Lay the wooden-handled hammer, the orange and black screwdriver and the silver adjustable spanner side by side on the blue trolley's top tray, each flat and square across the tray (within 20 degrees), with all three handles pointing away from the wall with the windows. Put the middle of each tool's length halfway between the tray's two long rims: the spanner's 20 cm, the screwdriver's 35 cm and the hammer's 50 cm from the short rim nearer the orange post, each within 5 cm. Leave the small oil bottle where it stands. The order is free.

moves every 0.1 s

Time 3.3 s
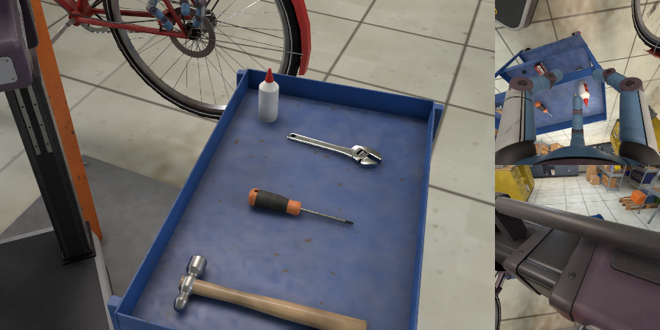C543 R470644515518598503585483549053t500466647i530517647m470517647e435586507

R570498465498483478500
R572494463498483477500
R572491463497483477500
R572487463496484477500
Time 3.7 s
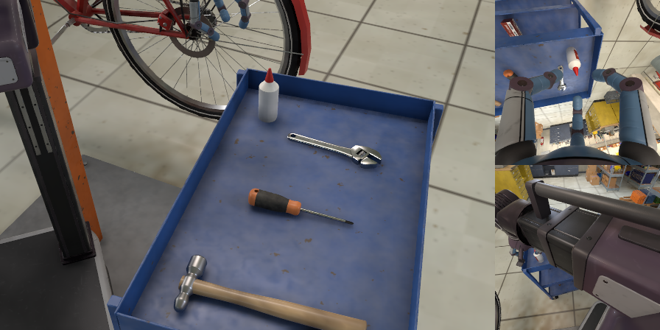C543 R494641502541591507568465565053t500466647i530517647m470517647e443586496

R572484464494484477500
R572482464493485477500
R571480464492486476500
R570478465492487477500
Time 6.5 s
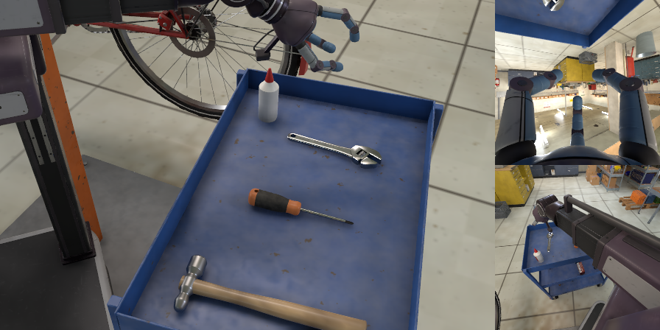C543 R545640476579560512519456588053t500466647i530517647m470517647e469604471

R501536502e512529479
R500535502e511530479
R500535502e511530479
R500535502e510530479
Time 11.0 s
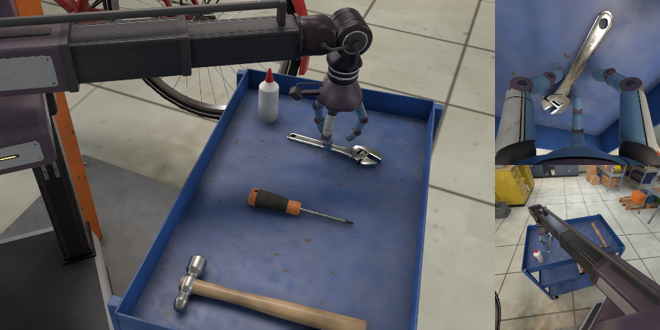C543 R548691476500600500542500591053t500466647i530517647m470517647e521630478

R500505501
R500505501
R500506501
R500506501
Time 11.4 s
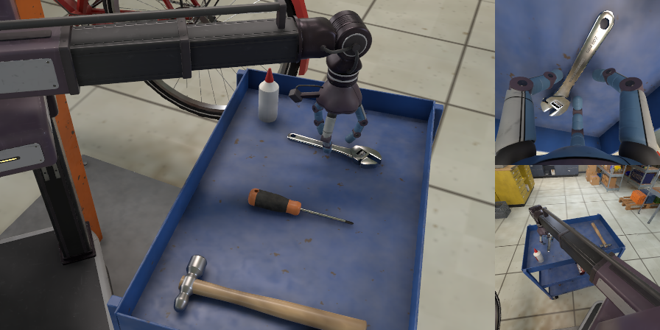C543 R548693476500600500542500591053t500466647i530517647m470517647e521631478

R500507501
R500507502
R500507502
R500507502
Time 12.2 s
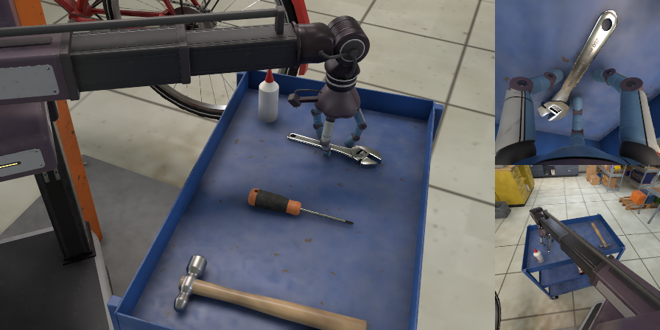C543 R548695476500600500542500591053t500466646i529517646m470517646e521634478

hold
Ri501500501
Ri500499500m501499500
R501501500t500504500i496497500m504497500
R502501500
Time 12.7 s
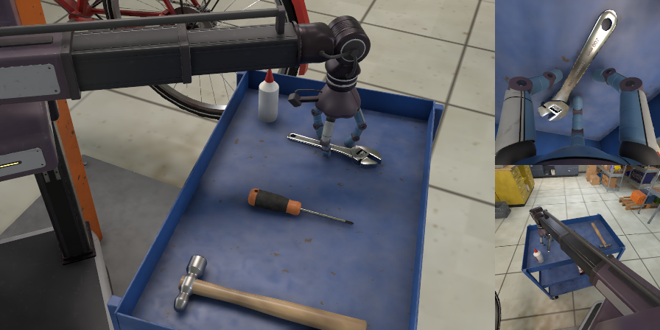C543 R548695476500600500542500591052t500466646i529517647m471517647e521634478

R503501499t500504500i496497500m504498500
R504501498500499500500t500504500i496498500m504498500
R505501497t500504500i496498500m504498500
R506501497t500504500i496498500m504498500
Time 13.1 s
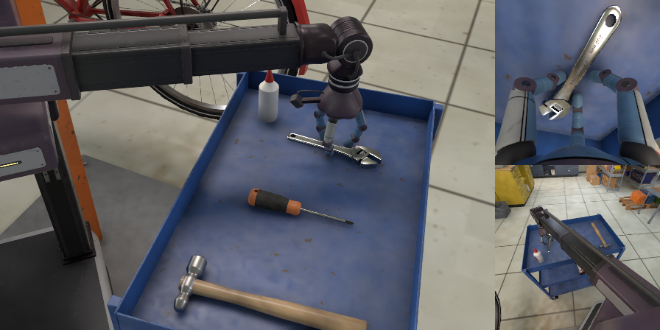C543 R549695475500600500542500591040t500472646i524514647m476514647e522634477

R506501497t500504500i496498500m504498500
R506501498500499500500t500504500i496498500m504498500
Rt500499500i496498500m504497500
R503501500i496498500m504497500
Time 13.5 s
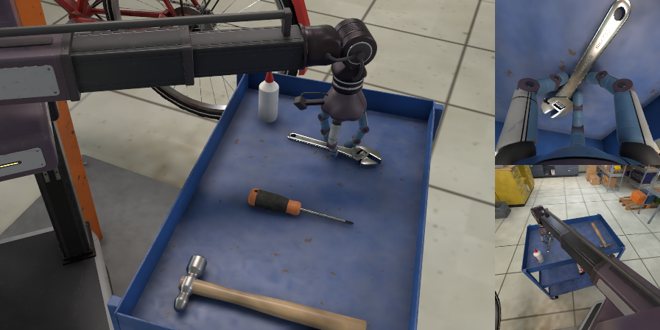C543 R551695474500600501541499591032t500475646i520511647m481512646e524634476

Rt500498500i496498500m504497500
Ri496498500m504497500
Ri496498500m504497500
Ri496498500m504497500
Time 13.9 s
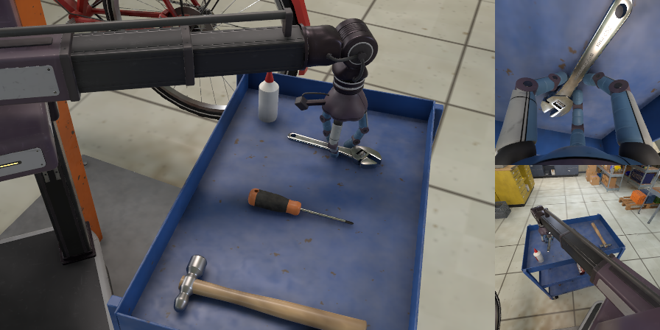C543 R551695474500600501541499591027t500473646i516509646m484510647e524634476

Ri496498500m504497500
Ri496498500m504497500
Ri496497500m504497500
Ri496497500m504497500
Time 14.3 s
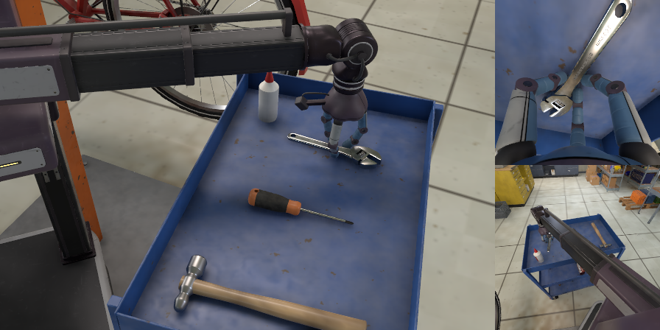C543 R551695474501600501541499591023t500473646i512508647m487508647e524634476

Ri496497500m504497500
Ri495497500m505497500
Rm505497500
R500501500i495497500m505497500
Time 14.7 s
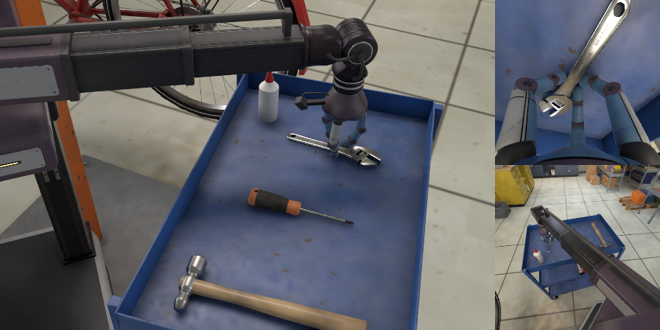C543 R551695474501600501541499591019t500472647i509506647m490507647e524634476

Ri495496500m505496500
Rt500501500m505496500
Rt500507498i492494495m508494495
Rt500518493i481488485m519488485
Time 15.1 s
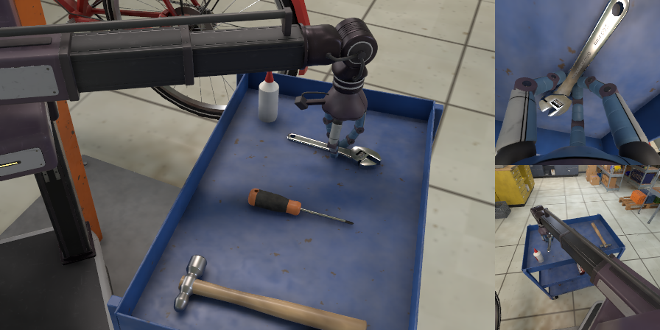C543 R551695474501600501541499591014t500471647i506504647m493505647e524634476

Rt500527487i471483473m529483473
Rt500528486i471482472m529482472
R501499501t500527487m528483474
R501493501i471483473e509493479
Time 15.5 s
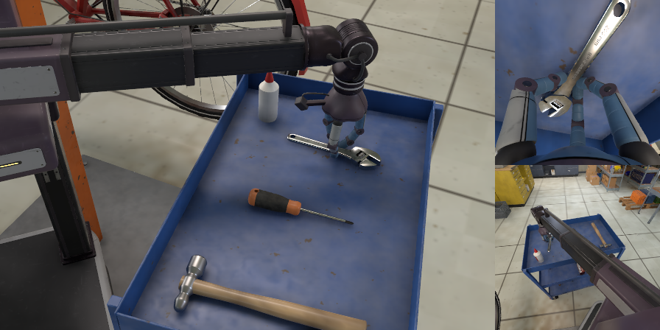C543 R551695474500600501541500591010t500473646i505503646m495504645e524634476

R500485501e509485479
R500478501i472484474e509478479
R500478501t500519491i473484476m527485476e509477478
R500481501t500521490i472485475m528485475e509482478
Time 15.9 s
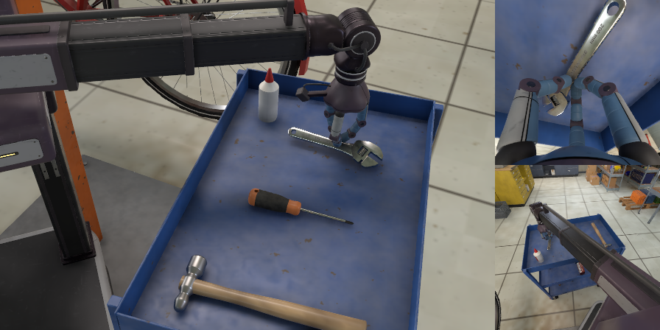C543 R551689474500600501541499591001t500487641i505497644m495497643e524628476

Ri471486475e509490479
R500497501m529489477
Rt500490506i500506503m500506503
Rt500493506i499505503m502505503
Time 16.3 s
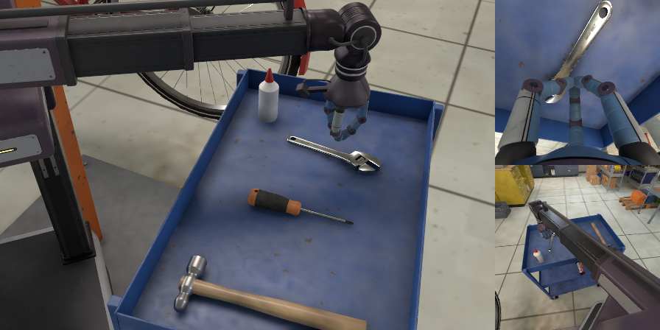C543 R551687474500600501541499591003t500484643i506498646m494499645e524626476

Rt500495505
Rt500501502m503502500
Rt500505500
Rt500506500
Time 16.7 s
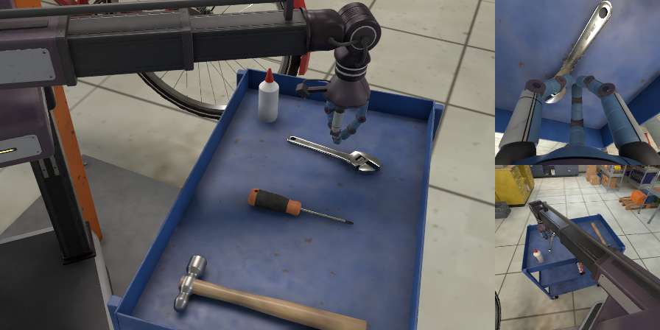C543 R551687474500600501541499591004t500484647i507502648m494502648e524626476

Rt500506500i501502499m499502499
Rt500498500i508507499m491506499
R498500500500501500500t500491500i513509499m487509499
R497500499t500485500i517511500m483510500
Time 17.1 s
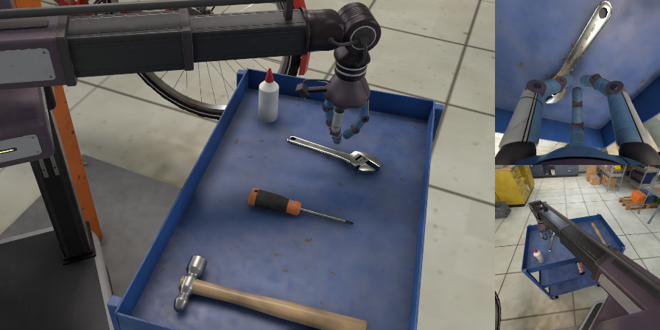C543 R551687474500600501541499591019t500481647i515508647m486508646e524626476

R495500498500502500500t500482500i518510500m482511500
R495500497499503500500
R494500497499503500500
R494500497499503500500i503502500m497502500
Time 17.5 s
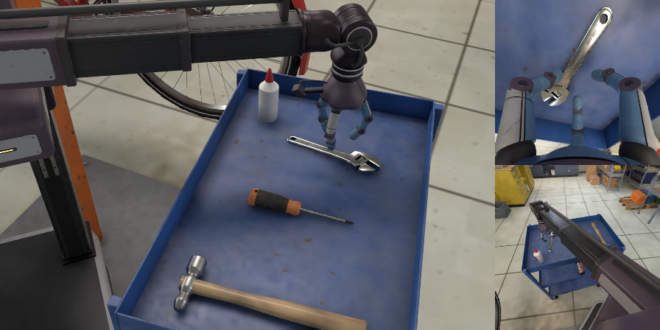C543 R549687472500600500544500590052t500466647i529516647m471517646e522626475

R494500498
R496500498500502500500
R497500499500502500500
hold
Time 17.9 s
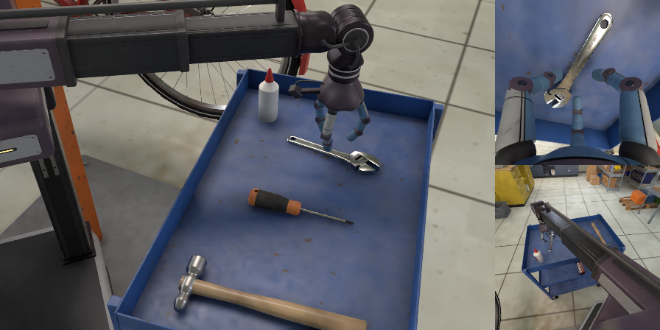C543 R547687471500600500546500589053t500465647i530517647m470517646e520626474

hold
hold
R500501501
R500507501e511507478
R500515501e511515478
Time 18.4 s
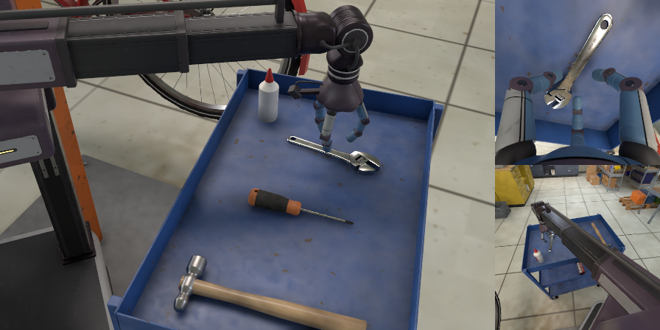C543 R547688471500600500546500589053t500465647i530517647m470517646e520626474

R500522501e511522478
R500524501e511524478
R500519501e511519478
hold
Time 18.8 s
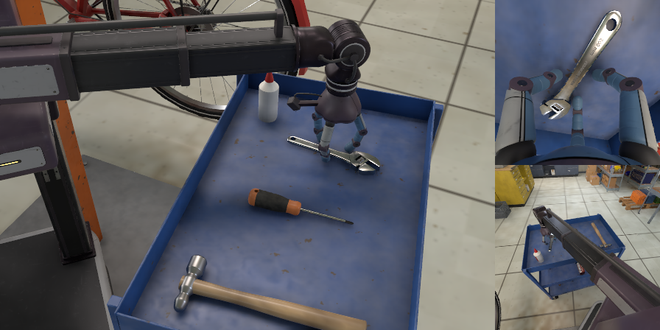C543 R547695471500600500546500589053t500466647i530517647m470517646e520633474

hold
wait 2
R501501501t500504500i497498500m504498500
R502501500
R504501500t500505500
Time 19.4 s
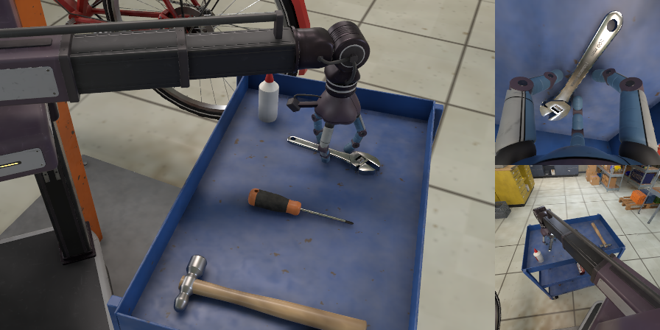C543 R547695471500600500546500589050t500467646i528517646m472517646e520634474

R506501499t500505500i497498500m503498500
R507501498t500505500i497498500m503497500
R508501498t500504500m503497500
R508501498t500504501i496498501m503497501
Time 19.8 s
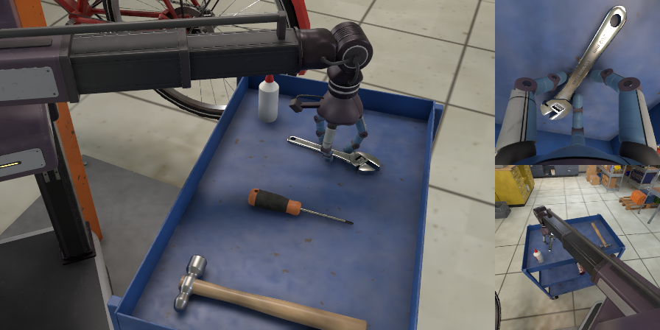C543 R548695470500600500546500589041t500473646i527515646m476514646e522634473

R508501498t500504501m503498501
Rt500504501m503498501
Rt500499500i495498500m503497500
Rm504497500
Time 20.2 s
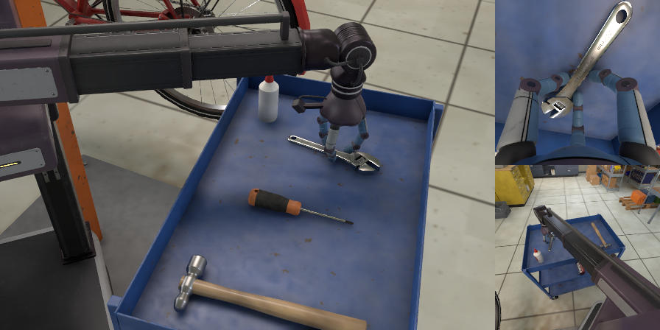C543 R549695470500600500546500589035t500476647i525514647m480513647e523634473

Ri495498500
Ri496499500m503497500
Ri496499500m503497500
R502501500i496499500m503497500
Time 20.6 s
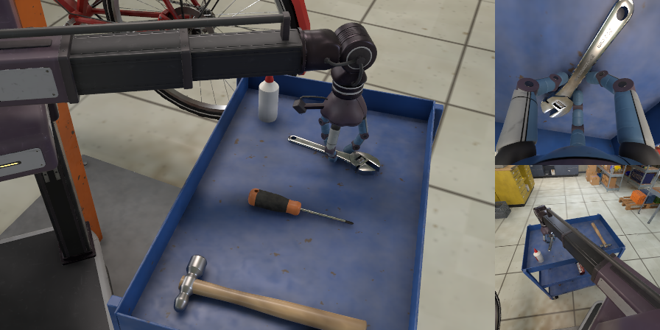C543 R550695470500600500546500589030t500475646i521511646m483511646e523634473

Rm503497500
Ri497498501
Ri497498501m503497501
Ri497498500
Ri496498500m504497500
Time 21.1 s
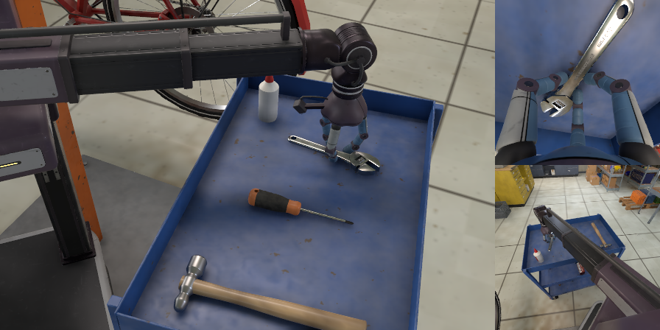C543 R550695470501600500546499589027t500474646i518510646m484510647e523634473

Ri495498500m504497500
hold
Ri496498500m504497500
Ri496498500m504496500
hold
Ri496497500m504496500
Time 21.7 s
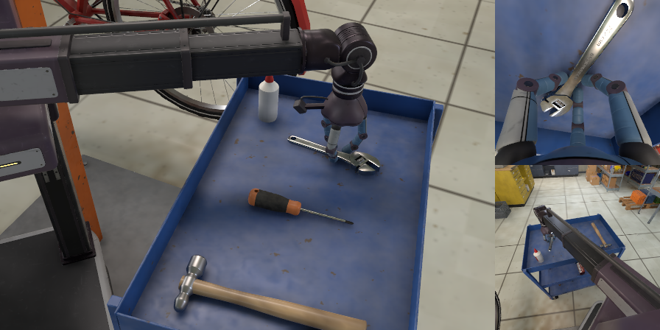C543 R551695470501600500546499589022t500474646i513508647m488508647e523634473

Ri496497500m504496500
Ri496497500m504496500
Ri496497500m505496500
Ri495497500
Rm505496500
Ri495497500m505496500
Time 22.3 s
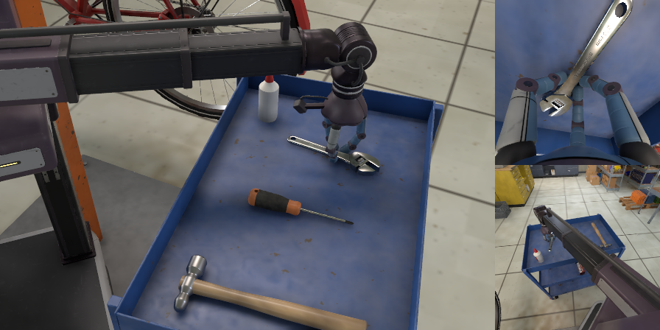C543 R550695470501600500546499589018t500472647i509506647m491506647e523634473

Rt500501500i495496500m505496500
Rm505496500
Rt500511496i489492492m512492492
Rt500521491i478486482m523486482
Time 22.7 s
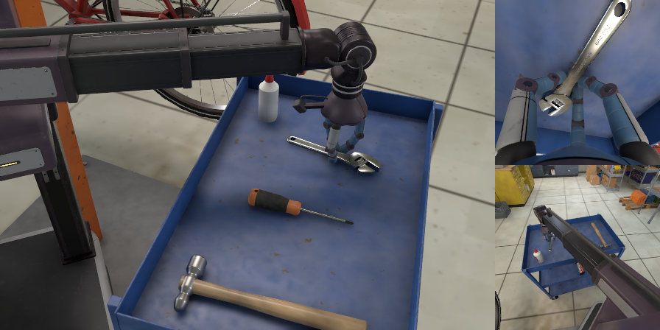C543 R550695470501600500546499589014t500472647i506505647m493505648e523634473

Rt500529485i470482471m530481471
R501500501i471482473
R501499501t500527487m528482474
R501498501
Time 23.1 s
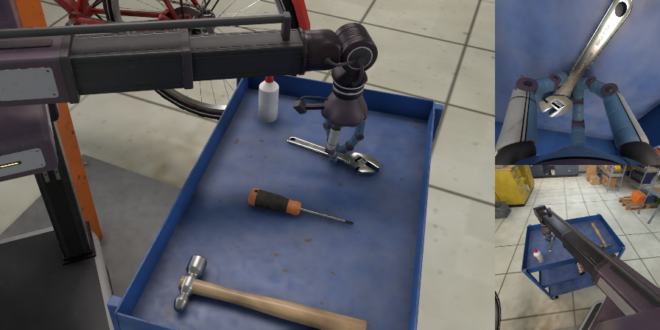C543 R550695470500600500546500589011t500474646i505504646m495505646e523634473

hold
hold
hold
Rt500518492i476485479m524485479
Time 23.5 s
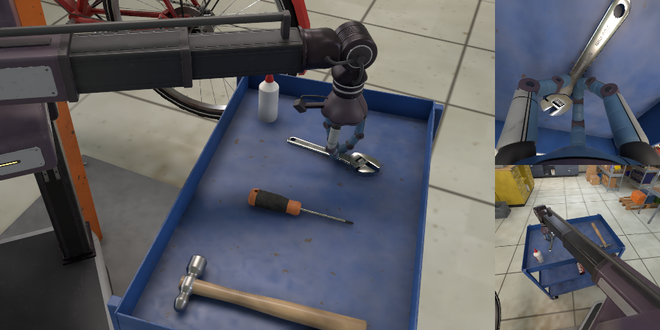C543 R550695469500600500546500589006t500480643i505505646m495504646e523633473

Ri475484478m525484478
Rt500518492i474483477m526483477
R501501501500500500500t500519491i473483475m527483475
hold
Rt500520490i472482474m528482474
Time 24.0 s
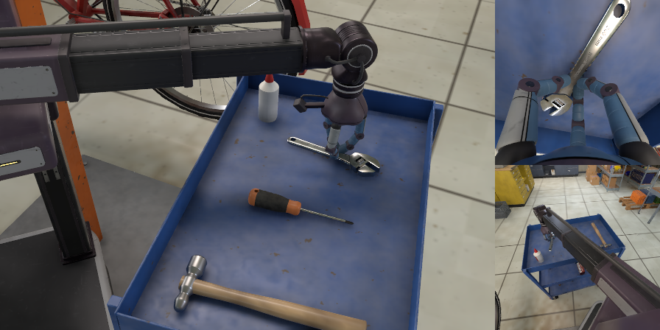C543 R550695469500600499547501588006t500480643i505504645m495504646e523633473

hold
Rt500519491i473483475m527483475
Rt500511495i485490486m515490486
R501501502t500496501i508503498m491503498
Rt500487503i523512501m476512501
Rt500484504i524512502m476512502
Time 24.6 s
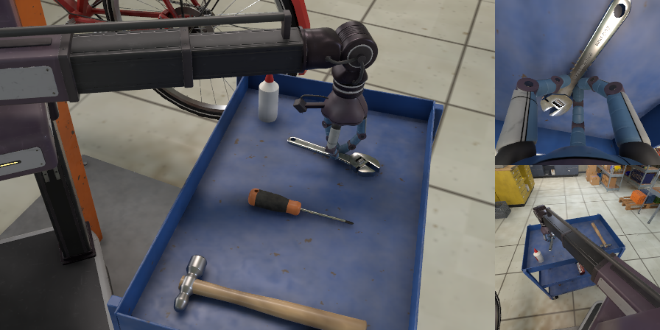C543 R550695469500600499547501588016t500478643i511507644m489507644e523633473

R499500502t500483505m479511503
R497499501t500492502m491505501
R495499501t500499500
R495500501t500503499
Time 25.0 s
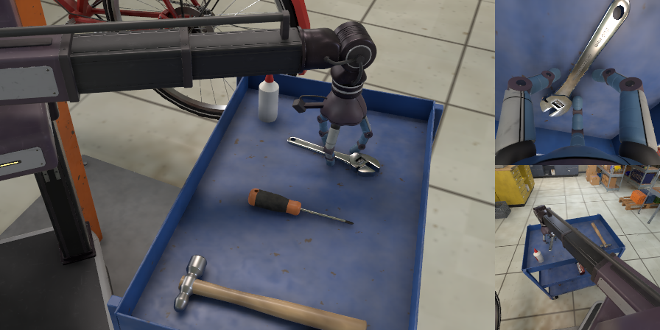C543 R550695470500600499546500589055t500463647i529517646m470517647e522633473

R495500502500501500500
R494500502
R495500502
R495500501
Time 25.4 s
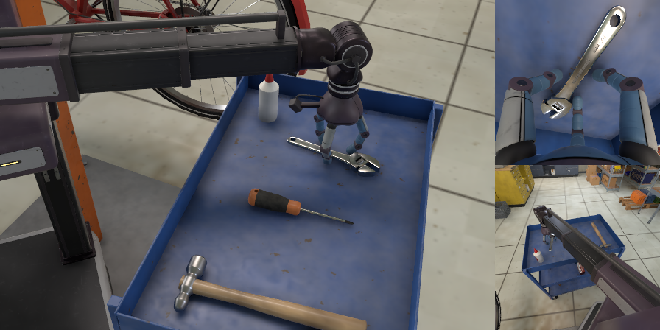C543 R548695470500600500547500588053t500465646i530517647m470517647e521633473

R496500501
hold
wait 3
R500501501
hold
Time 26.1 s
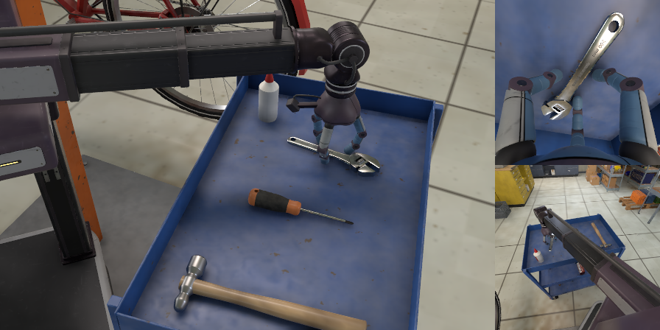C543 R547695470500600500547500588053t500465646i530517647m470517647e519633473

R500502501
hold
hold
hold
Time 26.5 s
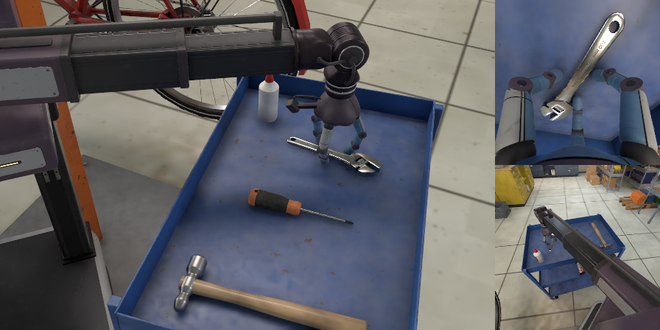C543 R547695470500600500547500588053t500465646i530517646m470517647e519634473

Rt500502500i498499500m502499500
R501500500t500505500i497498500m504498500
R503500499
R504500498t500505500i497498500m504497500
R505500498500500501500t500505500i497498500m504497500
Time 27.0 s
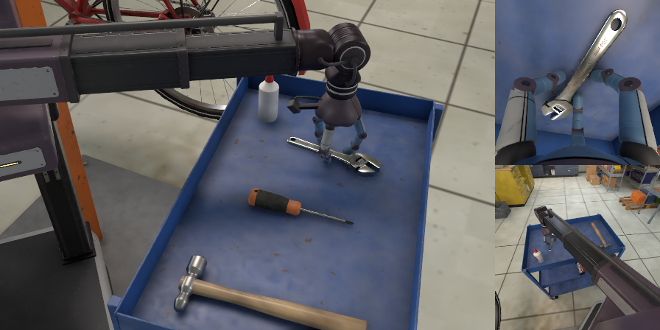C543 R547695469500600500547500588045t500470646i527516646m474516646e520634473

R505500498i497498500m503497500
R505500498t500504500i497498500m503497500
R504500498t500504500i497498500m503497500
R503500499t500504501i497498501m503497501
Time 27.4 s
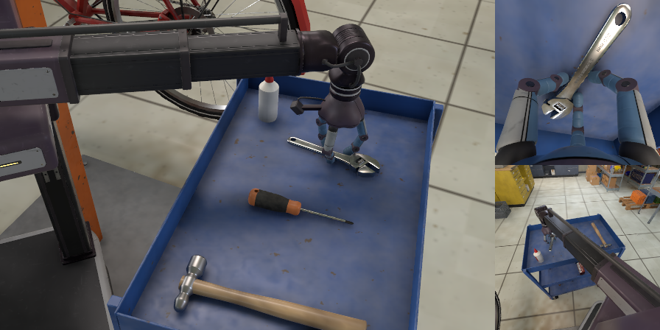C543 R549695468500600500547500588035t500476646i524513646m479513646e522634472

Rt500504501i497498501
R502500500t500499500i496498500m503497500
Ri495497500m504496500
Ri495497500
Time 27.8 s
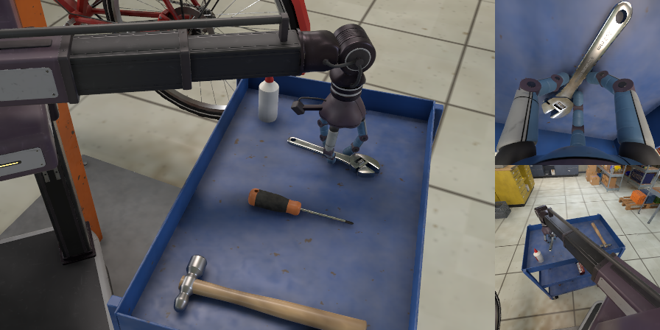C543 R549695468500600500547500588031t500476647i521512647m481512647e522634471

Ri496497500m504496500
Ri495497500m504496500
Rm504496500
Ri495497500m504496500
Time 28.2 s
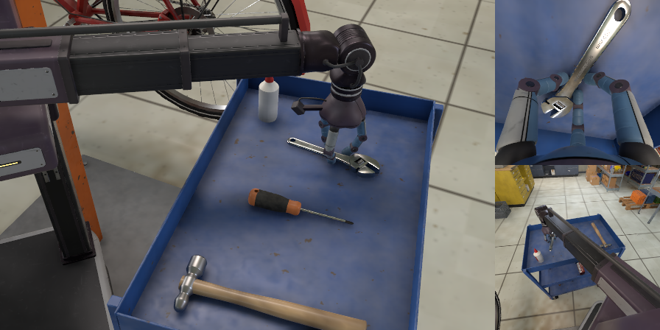C543 R549695468500600500547500588027t500475647i517510647m484511647e522634471

Ri495497500m504496500
Ri495497500m504496500
Ri495497500m504496500
Rt500501500i495497500m505496500
Ri495497500
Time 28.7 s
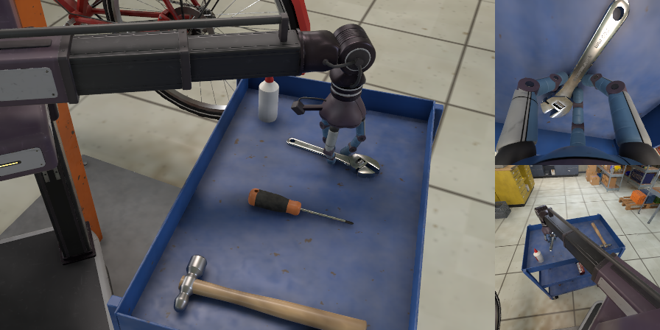C543 R549695468500600500547500588022t500474647i513508647m487509647e522634471

Ri495496500m505496500
Ri495496499m505496499
Ri495496499m505496499
Ri494496499m505496499
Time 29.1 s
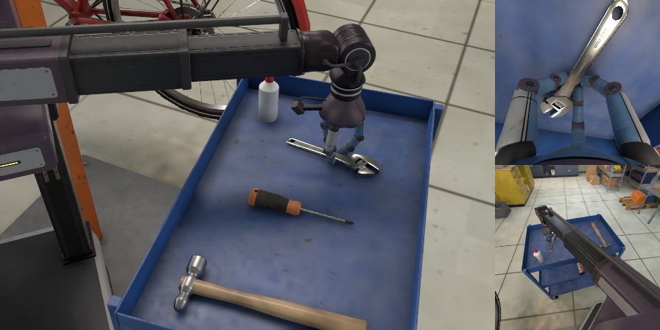C543 R549695468500600500547500588019t500474647i510507647m490508647e522634471

hold
Rm504495499
Ri495496499m505495499
Rt500506498i495495497m505495497
Rt500514494i486490490m514490490
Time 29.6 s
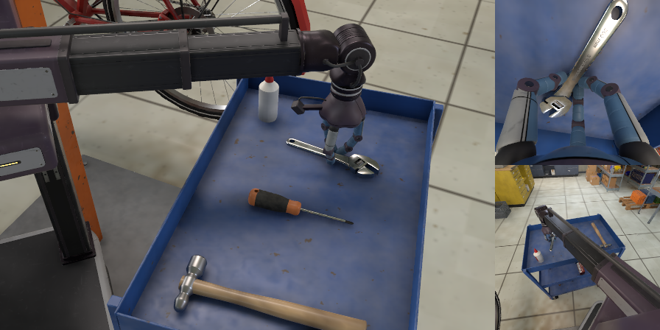C543 R549695468500600500547500588014t500473647i507506647m494506647e522634471

Rt500522490i478485482m522486482
Rt500523490i476484481m523484481
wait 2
R501497501
R501491501e508491478
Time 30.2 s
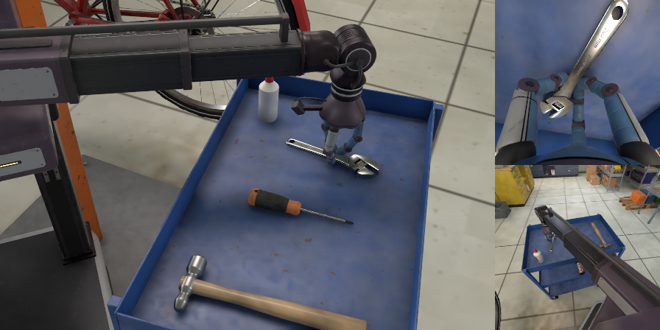C543 R549695468499600500547501588011t500475646i505505646m495505646e522634471

R501483501e509483478
R500477502t500519491i479486483m520487483e509477478
R500478502t500515493i480488484m520488484e509478478
R500483502i479488483e509484478
